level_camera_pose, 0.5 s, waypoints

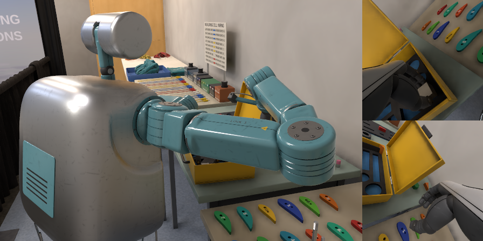R 254 365 843, 0 100 0, 67 0 74, 44, tips 15 17 125, 21 76 126, 4 76 125. L 64 503 958, -20 98 -6, -97 -21 -15, 25, tips 14 -26 124, 21 -66 126, 5 -67 125. Base. Camera 1347, -1 33 95, 100 5 0
R563591461500600500567500574044t500500500i500500500m500500500 L516626490480598494403479485025t500500500i500500500m500500500 B500500500

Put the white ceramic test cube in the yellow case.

R563591461500600500567500574043i500499500 L516627490487599495402486485010t502480494i499514496m500508497
